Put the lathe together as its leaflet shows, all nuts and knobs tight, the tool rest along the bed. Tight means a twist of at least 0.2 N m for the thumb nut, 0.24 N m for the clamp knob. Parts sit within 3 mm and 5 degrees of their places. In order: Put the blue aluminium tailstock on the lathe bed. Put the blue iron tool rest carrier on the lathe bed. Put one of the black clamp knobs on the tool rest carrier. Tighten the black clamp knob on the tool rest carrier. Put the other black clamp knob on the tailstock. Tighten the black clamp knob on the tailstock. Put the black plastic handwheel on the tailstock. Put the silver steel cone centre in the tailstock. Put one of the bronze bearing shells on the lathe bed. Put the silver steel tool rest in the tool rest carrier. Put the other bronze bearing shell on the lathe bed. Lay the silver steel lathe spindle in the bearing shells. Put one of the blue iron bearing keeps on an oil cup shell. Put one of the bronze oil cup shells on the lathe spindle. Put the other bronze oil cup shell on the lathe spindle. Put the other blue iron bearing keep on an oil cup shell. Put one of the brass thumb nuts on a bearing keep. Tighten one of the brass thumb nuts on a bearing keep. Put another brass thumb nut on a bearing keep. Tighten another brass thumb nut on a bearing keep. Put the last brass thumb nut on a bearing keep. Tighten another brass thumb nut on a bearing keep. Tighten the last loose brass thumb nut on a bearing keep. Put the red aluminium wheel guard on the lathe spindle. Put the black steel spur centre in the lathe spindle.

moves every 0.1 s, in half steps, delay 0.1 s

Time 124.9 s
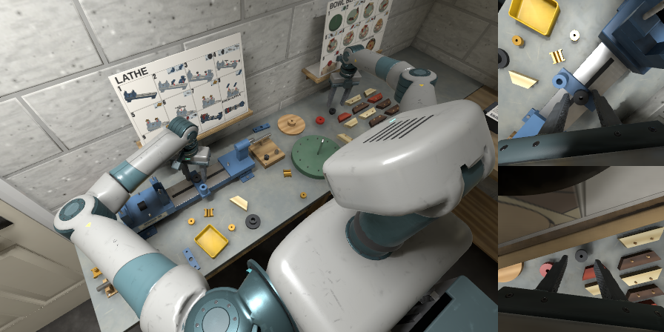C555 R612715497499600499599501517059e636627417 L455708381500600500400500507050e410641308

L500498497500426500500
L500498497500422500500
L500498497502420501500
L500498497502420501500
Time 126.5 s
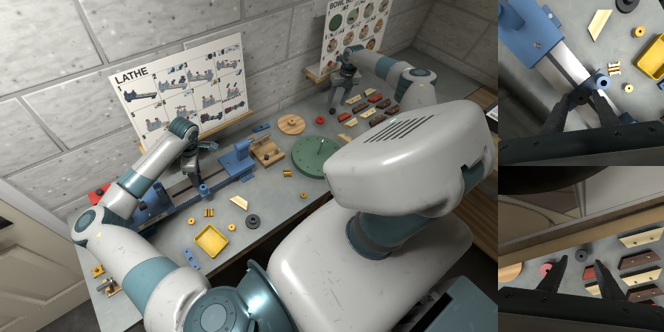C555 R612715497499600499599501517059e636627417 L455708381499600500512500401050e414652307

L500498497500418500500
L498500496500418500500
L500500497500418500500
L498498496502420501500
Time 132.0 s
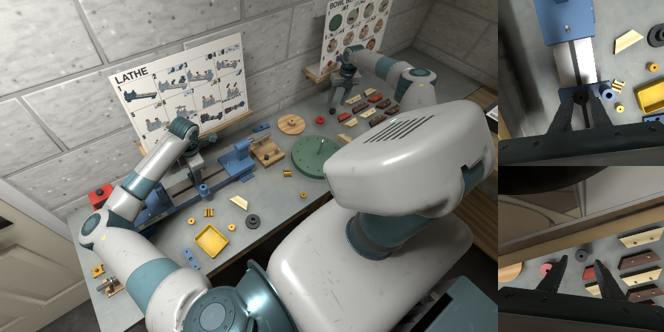C555 R612715497499600499599501517059e636627418 L455708381499600500548501412032e416656307

L500498497500606500500
L500498497500606500500
L500498497500606500500
L500498497500604500500
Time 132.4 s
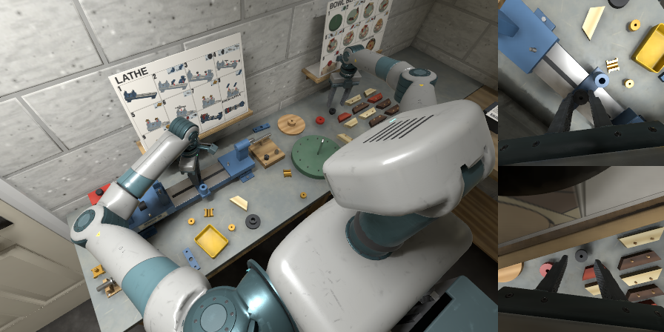C555 R612715497499600499599501517059e636627417 L455708381499600501489501401032e414652307

L500498497500604500500
L500498497500604500500
L500498497500604500500
L500498497500604500500
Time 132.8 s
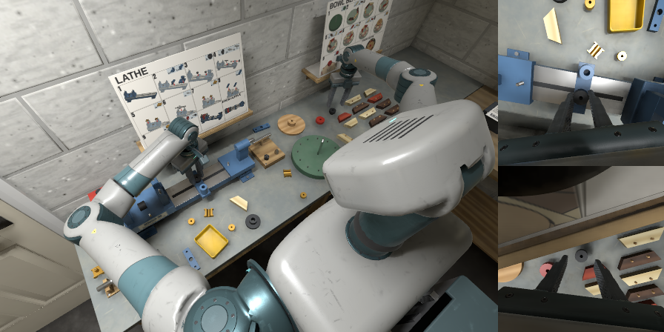C555 R612715497499600499599501517059e636627417 L455708381499600501435501424032e412648308

L500498497499606502500
L500498497499606502500
L500498497499606502500
L500498497500592500500
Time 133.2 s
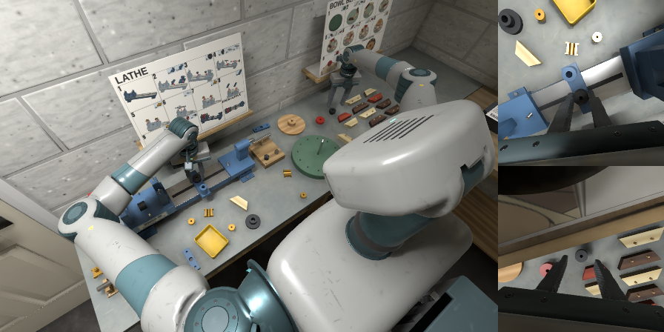C555 R612715497499600499599501517059e636627417 L455708381500600501404500474032e411644308

L500498497500562500500
hold
hold
hold
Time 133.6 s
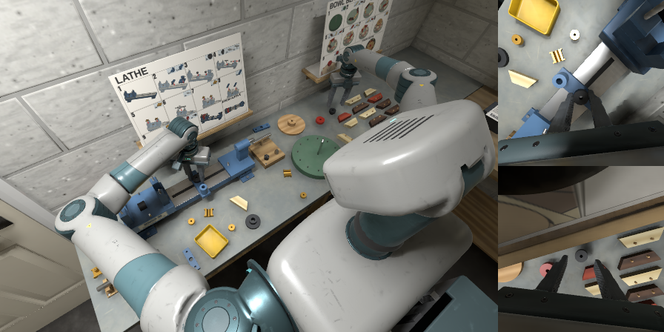C555 R612715497499600499599501517059e636627417 L455708381500600501400500508032e410642308

hold
L500498497500500500518
hold
hold
hold
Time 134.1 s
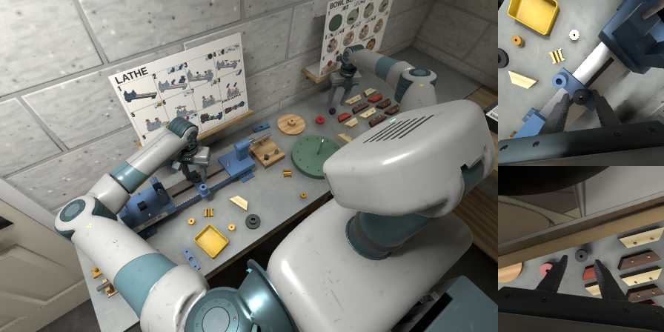C555 R612715497499600499599501517059e636627417 L455708381500600501400500508050e410642308

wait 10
L500498497500490500500
L500498497500466500500
L500498497500442500500
L498498496500426500500
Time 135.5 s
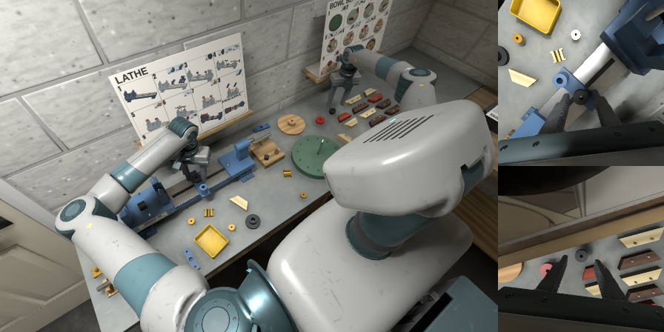C555 R612715497499600499599501517059e636627417 L455708381500600501400500502050e410642308

L498498496502420501500
L500498497502420501500
L501500496502420501500
L501500496500420500500
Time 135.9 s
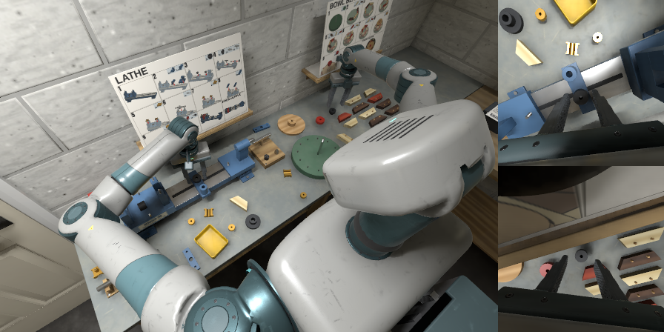C555 R612715497499600499599501517059e636627417 L455708381500600501408500460050e411644308

L500498497500418500500
L498498499500418500500
L498500496500418500500
L498498496500420500500
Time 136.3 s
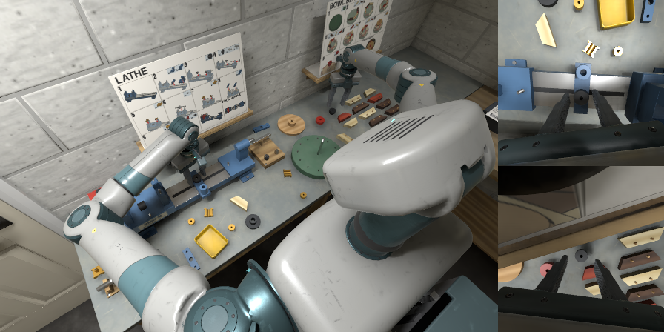C555 R612715497499600499599501517059e636627417 L456708381499600501436500423050e412648308

L498498496500420500500
L500498497502420501500
L500498497502418501500
L500498497502418501500
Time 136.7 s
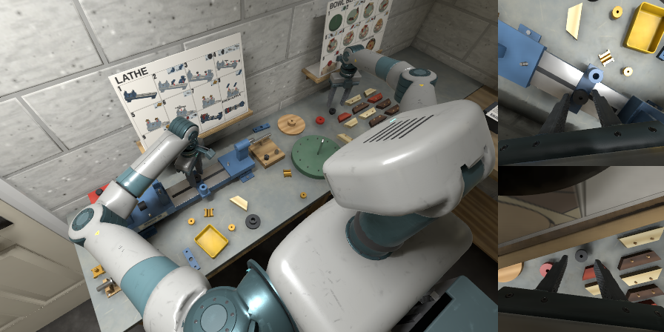C555 R612715497499600499599501517059e636627417 L455708381499600500477500403050e413651308

L500498497500418500500
L500500497500420500500
L500498497500420500500
L500498497500420500500
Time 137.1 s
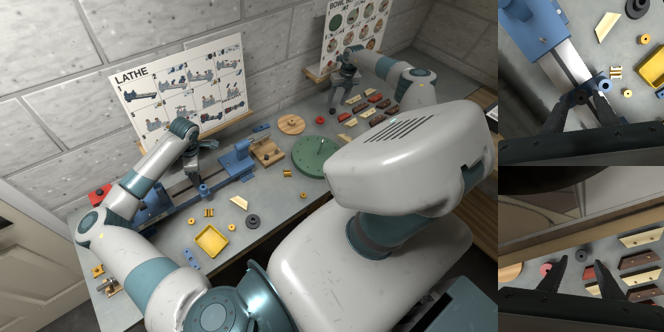C555 R612715497499600499599501517059e636627418 L455708381499600500524500403050e415654308

L500498497500418500500
L500500497500418500500
L500498497500418500500
L500500497500420500500
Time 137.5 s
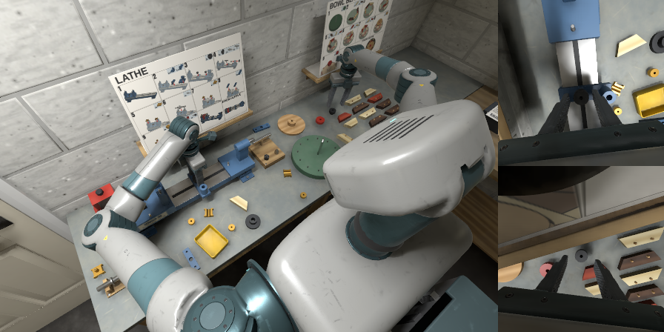C555 R612715497499600499599501517059e636627418 L455708381499600499565500424050e417658308

L500498497502420501500
L501498496500420500500
L501498496500418500500
L500498497500428500500
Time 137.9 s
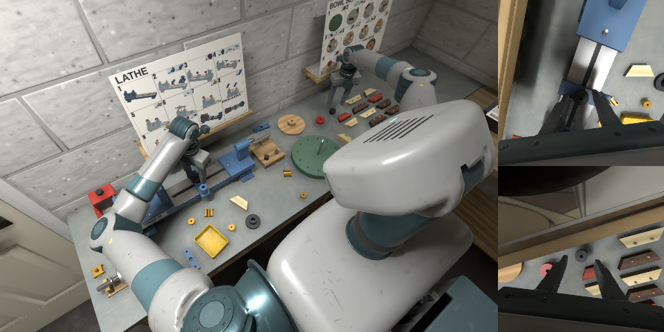C555 R612715497499600499599501517059e636627418 L455708381499600499592501461050e420662308

L500500497500452500500
hold
L498498496
hold
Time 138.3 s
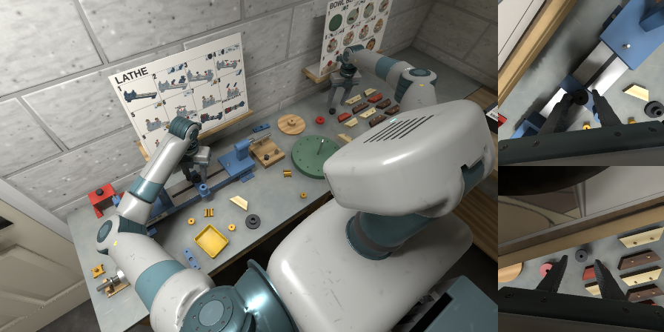C555 R612715497499600499599501517059e636627418 L456708381500600499600500492050e422665308

hold
L500498497
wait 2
L500498497500500500495
hold
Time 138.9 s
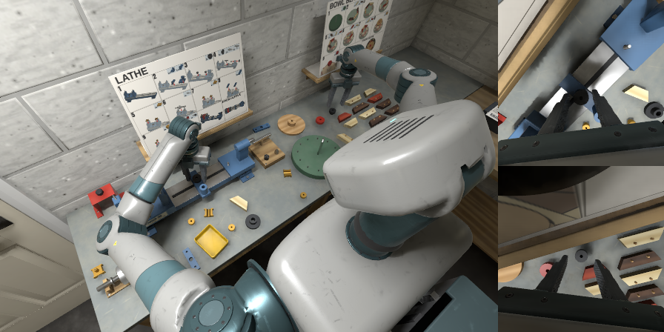C555 R612715497499600499599501517059e636627418 L455708381500600499600500492050e422665308

hold
L500498497500500500495
hold
L500498497502500501495
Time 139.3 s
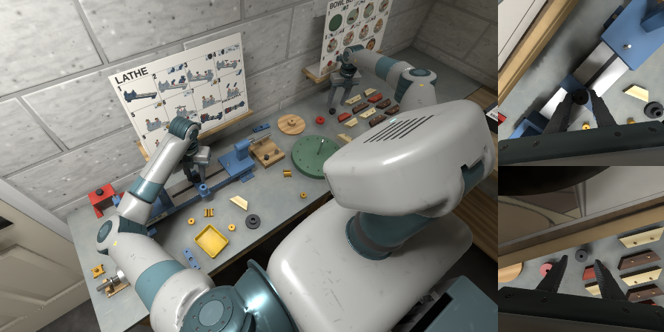C555 R612715497499600499599501517059e636627418 L455708381500600499600500492040e422665308

hold
L500498497500500500495
hold
L500498497500500500495
